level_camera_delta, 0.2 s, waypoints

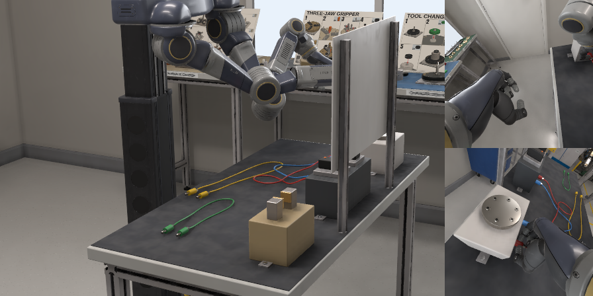R 402 634 2108, 27 96 -2, -53 13 -84, 1, tips 15 36 105, 18 57 108, 7 45 63, -10 44 55, -22 42 51. L 335 516 2408, -1 97 -26, -100 0 3, 10, tips 17 -29 107, 18 -65 108, 6 -43 74, -10 -40 66, -21 -39 59. Base. Camera 1519, -1 28 96, 100 3 0

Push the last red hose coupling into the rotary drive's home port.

R507500495500500499499t505517491i504483489m500500499r500500500l501499501 L501500500500500500501t500500500m500500500r500500499l500500499 B500500500
